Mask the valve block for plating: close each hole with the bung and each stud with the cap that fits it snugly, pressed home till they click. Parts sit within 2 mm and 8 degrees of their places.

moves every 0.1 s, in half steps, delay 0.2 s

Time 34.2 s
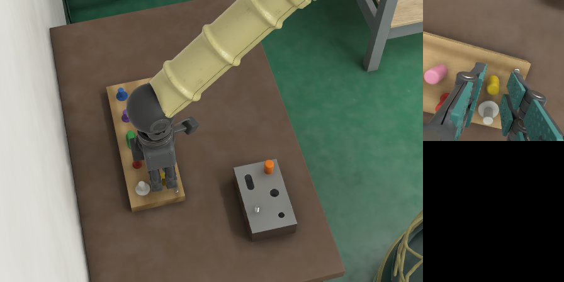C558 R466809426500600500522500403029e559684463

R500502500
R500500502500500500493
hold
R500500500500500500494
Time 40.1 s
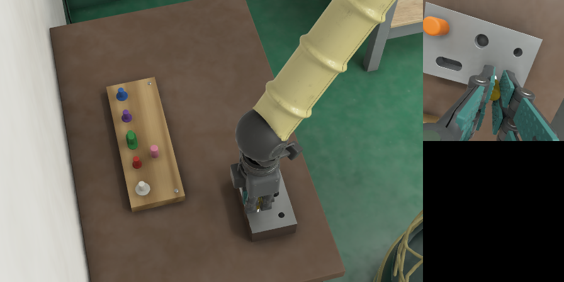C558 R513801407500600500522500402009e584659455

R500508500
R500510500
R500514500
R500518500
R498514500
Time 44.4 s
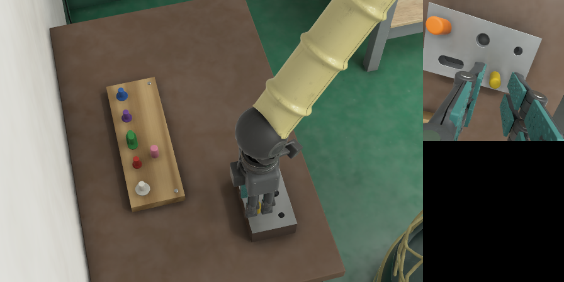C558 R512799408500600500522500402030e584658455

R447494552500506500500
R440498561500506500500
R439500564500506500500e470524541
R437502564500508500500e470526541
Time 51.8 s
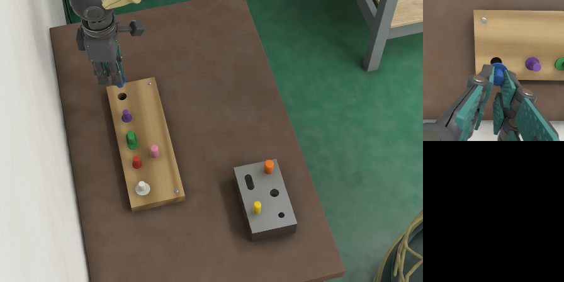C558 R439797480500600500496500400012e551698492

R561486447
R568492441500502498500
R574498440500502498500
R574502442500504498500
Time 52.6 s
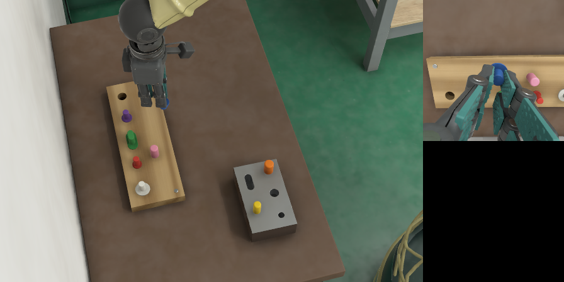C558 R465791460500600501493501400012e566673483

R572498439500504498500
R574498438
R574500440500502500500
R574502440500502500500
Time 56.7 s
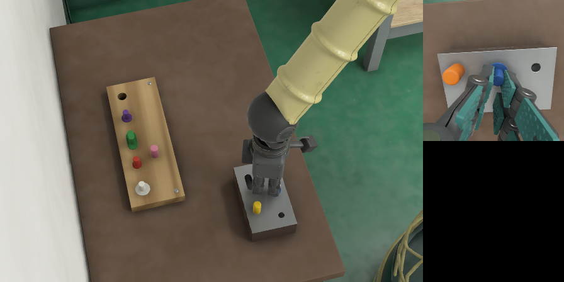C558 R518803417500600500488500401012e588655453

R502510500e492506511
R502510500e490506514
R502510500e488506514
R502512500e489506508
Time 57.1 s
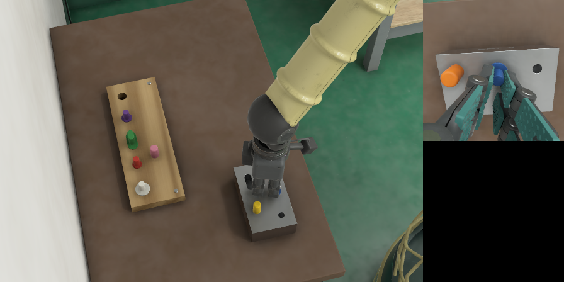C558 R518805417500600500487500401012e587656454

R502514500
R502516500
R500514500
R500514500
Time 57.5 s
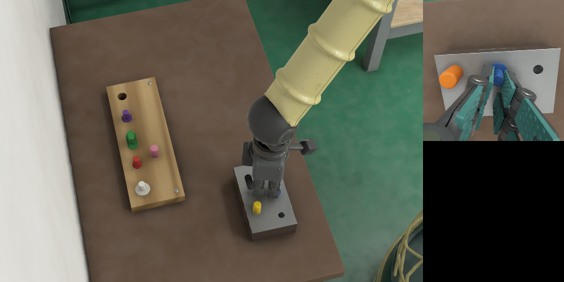C558 R518806417500600500488500401012e585657457

hold
hold
R500508502
R500504502
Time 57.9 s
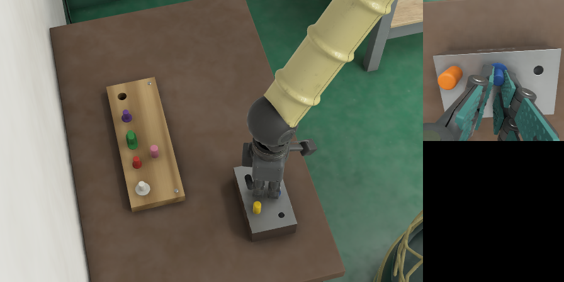C558 R518806417501600500488500401012e585657457

R500500502
R500496500
R500494500
hold
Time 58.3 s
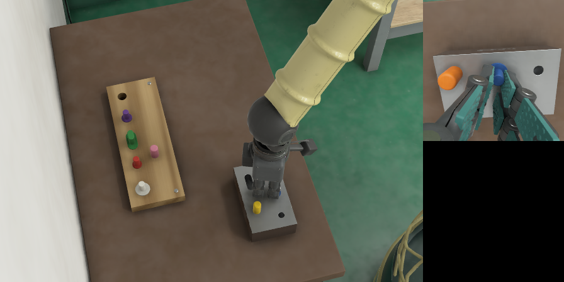C558 R518806417500600500488500401012e585657457

hold
R500494500500500500514
R500496500500500500512
hold
hold
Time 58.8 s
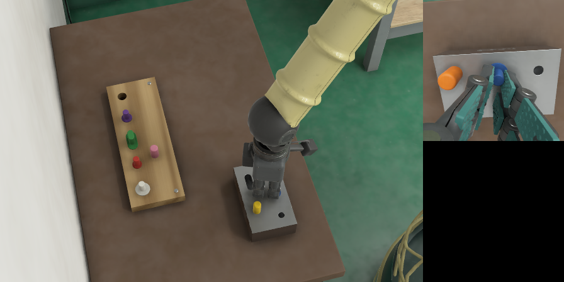C558 R518806417500600500488500401012e586657456

hold
hold
hold
R500496500
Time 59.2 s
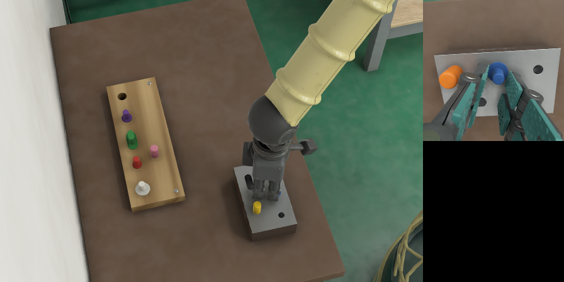C558 R518805417500600500488500401024e586656456

R500488500
R502476500
R500466502
R487458506500496500500
R467454509500492500500
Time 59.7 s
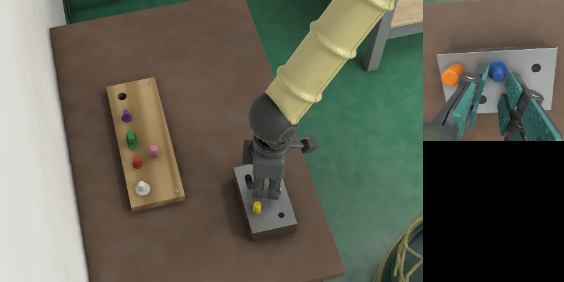C558 R518803417500600500488500401024e587655457

R447468514500488498500
R432486518500482500503
R421496524500480500503
R417498524500480500500
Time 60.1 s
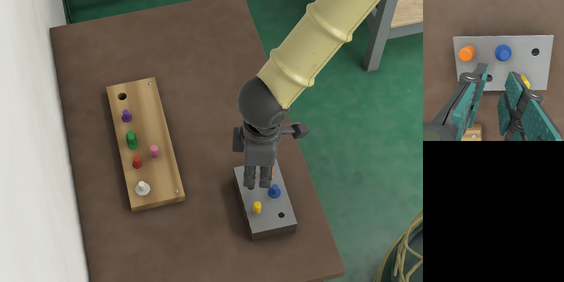C558 R512794419500600500493500400024e587654462

R416498523500478500500
R418498520500478502500
R418498520500480502500e454546529
R418500522500480502500
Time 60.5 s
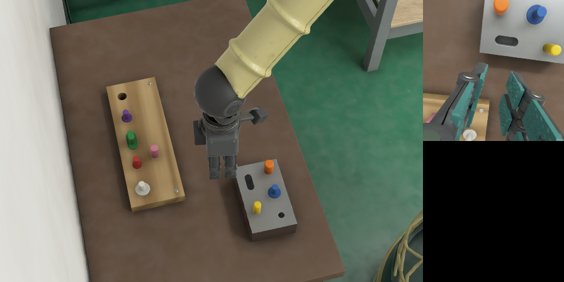C558 R494794424501600500509500400027e577662469

R416502523500480502503
R418502520500480502500
R420502520500480502500
R418504522500478502500
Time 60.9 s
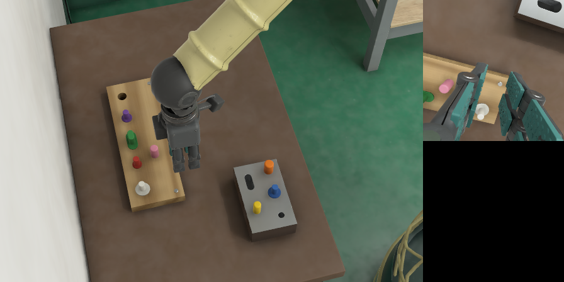C558 R476793429500600500524500403028e567672475

R419504524500478500500
R423506524500480500500
R442522517500486502500
R463540508500490502500
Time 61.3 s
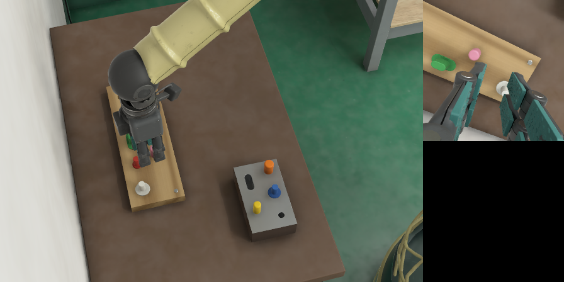C558 R458794433501600500539500408030e557685477

R482546503
R492540501
R500528500e495512505
R504516499500500502500
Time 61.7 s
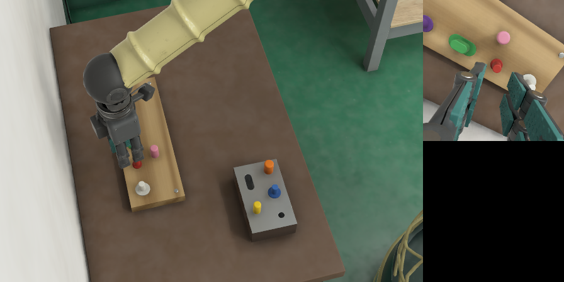C558 R449801436501600500547500411030e551696477

R502508500
hold
hold
hold
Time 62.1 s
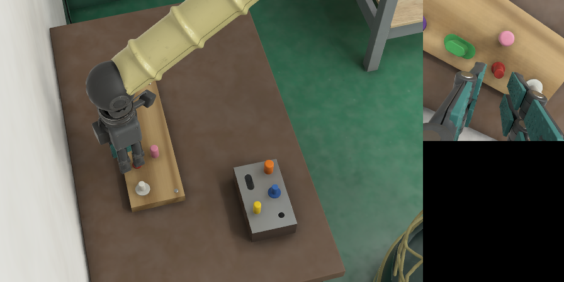C558 R449805436500600500547500411030e550698478

R500500500
R500504498500500500497
R502510498500500500497
R504514497
R502514498
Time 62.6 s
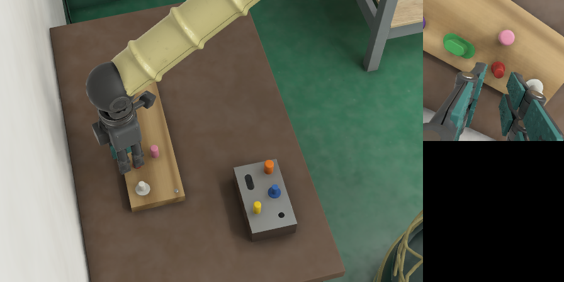C558 R449806435500600500547500411027e550698477

R500512498
R500514498
R502514500500500500497
R502512500
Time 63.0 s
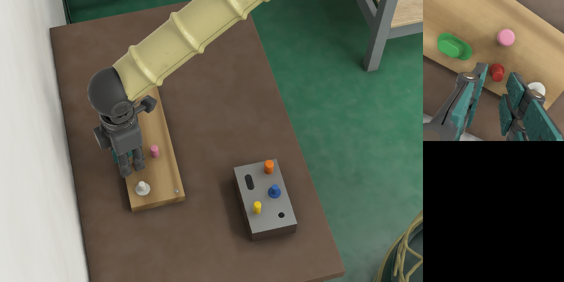C558 R449809435500600500547500411027e549700477

R500508500
hold
hold
R500500500500500500492
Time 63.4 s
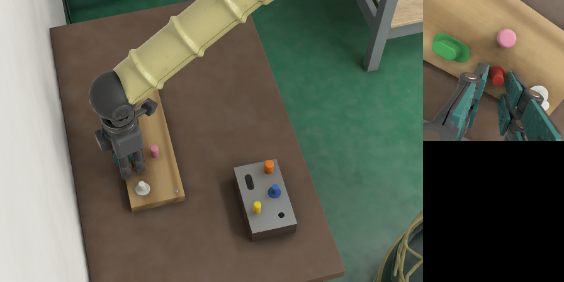C558 R449812435500600500547500411024e549701477

hold
R500500500500500500484
hold
hold
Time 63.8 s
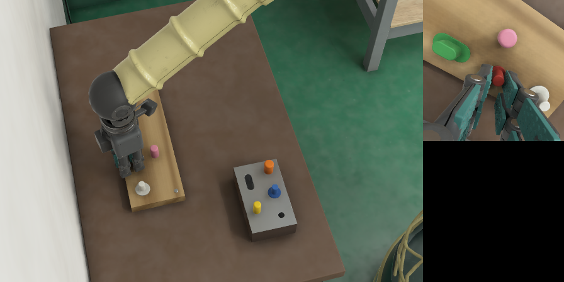C558 R449812435500600500547500411013e549701477

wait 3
R502498500
R502496500
R502492500
R502490500
R500486500
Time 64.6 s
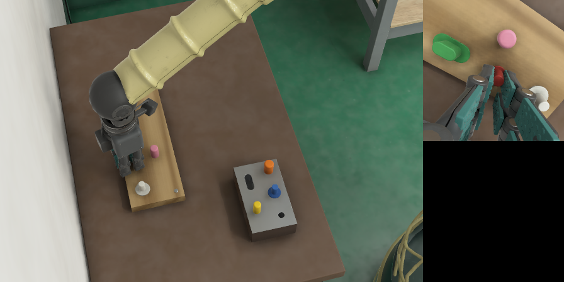C558 R449811435500600500547500411012e549701477

R500482500
R500478500
R502476500
R500474498
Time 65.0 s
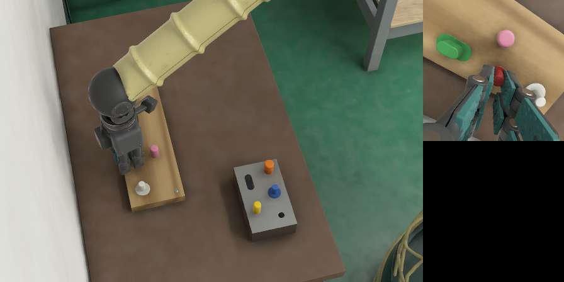C558 R449809435500600500547500411012e549699477

R500470498
R500468498500498500500
R500464498500496500500
R506460497500494500500
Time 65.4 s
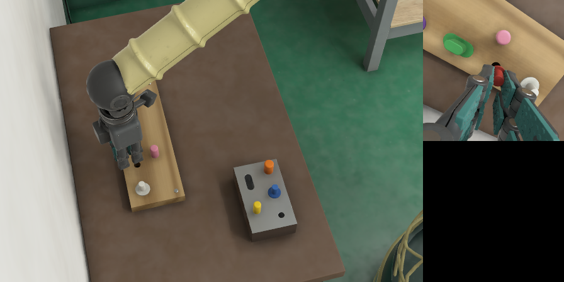C558 R449803435500600500546500411012e551697477

R515460494500494500500
R527468488500492500500
R536476483500492500500e520468509
R543484477500492498500
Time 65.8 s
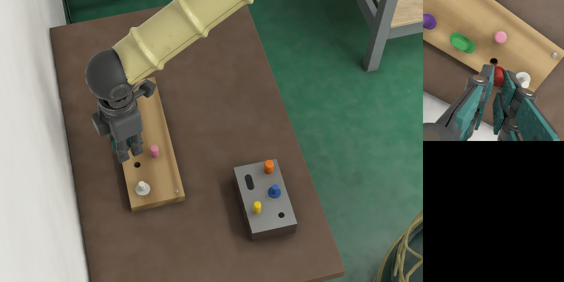C558 R451795434500600500550500413012e553692477

R549488475500492498500
R554492472500490500500
R556494471500490500500
R561498473500490498500
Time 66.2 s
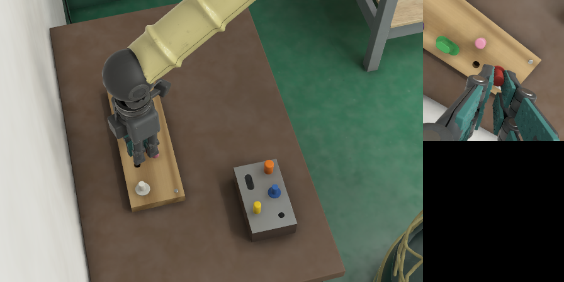C558 R460791430500600500555500417012e558684478

R561500475500490498500
R567500474500488498500
R572498469500488500500
R576498465500488500500e530464498
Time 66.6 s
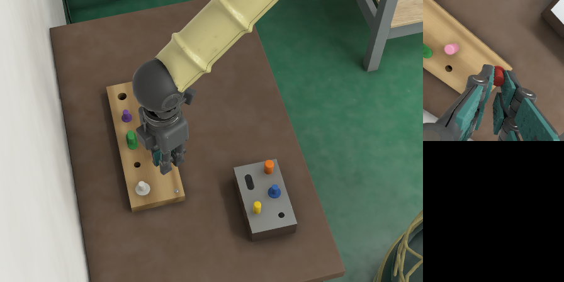C558 R472791424500600500561500421012e564676478

R577498462500488498500e528468498
R577500460500488498500e527470494
R579502458500486498500
R581504460500486498500
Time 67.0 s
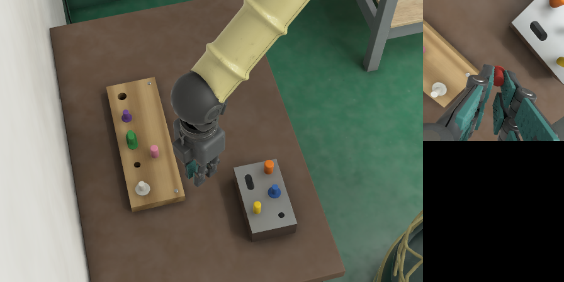C558 R488791417499600500568500427012e571668477

R579504462500486498500
R575502463500486500500
R569500463500488500500
R562504467500490498500
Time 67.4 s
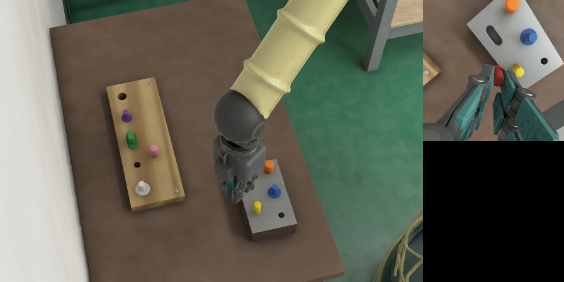C558 R506792409500600500575500434012e577662474

R553510474500490498500
R536522483
R521532491500496500500
R510534497
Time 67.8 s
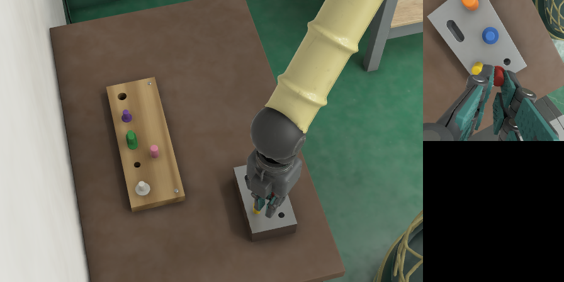C558 R519793402500600500581500441012e582658470

R504530501e484514500
R503522504e486510504
R500512502e494506499
R500504500e500502498
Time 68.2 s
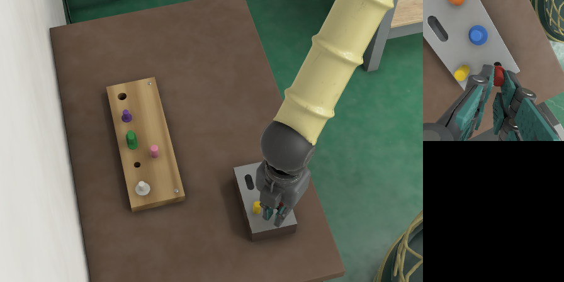C558 R522799401500600501582500442012e580660468

Re500500498
hold
hold
hold
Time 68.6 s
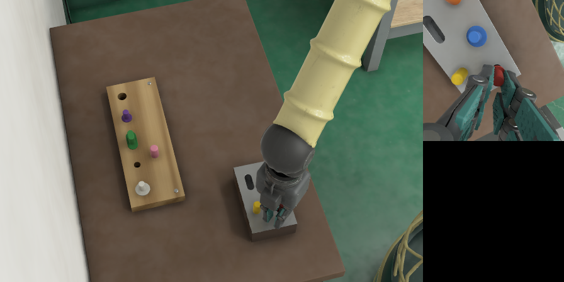C558 R522801401500600500582500442012e579660468

R502502498
hold
R500504500
R500506500
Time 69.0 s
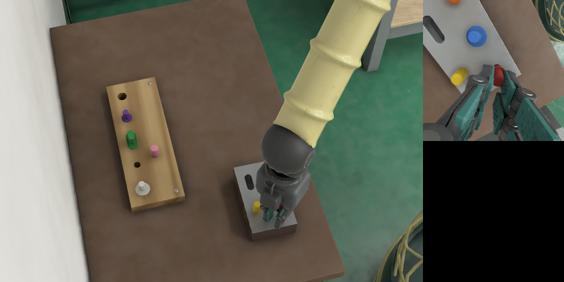C558 R523801401500600500582500442012e579660467

R500506500
R502506500
R502504498
R500504498
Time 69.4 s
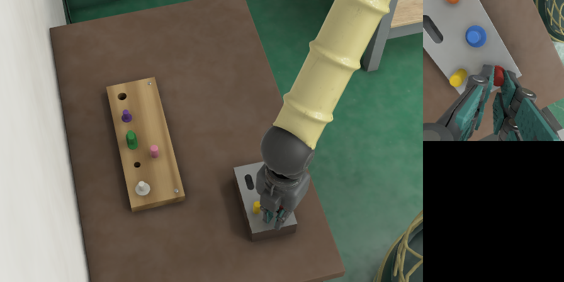C558 R522802401500600500582500442012e578661467

R498504500
R498506500
R498506500
R498508500
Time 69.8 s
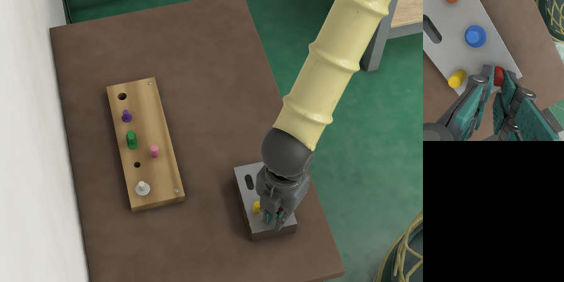C558 R522803401500600501582500442012e578661466

R498508500
R498510500
R498508500
R498510500
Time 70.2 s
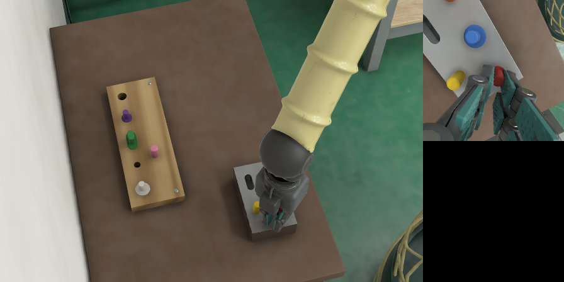C558 R522805401500600501582500442012e577662466

R498512500
R498512500
R498512500
R498512500
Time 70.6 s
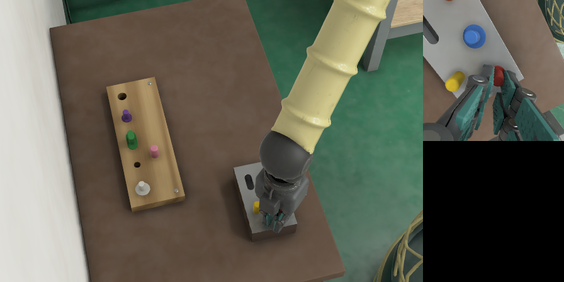C558 R522806401500600501582500442012e577663466

R498512500
R498512498
hold
hold
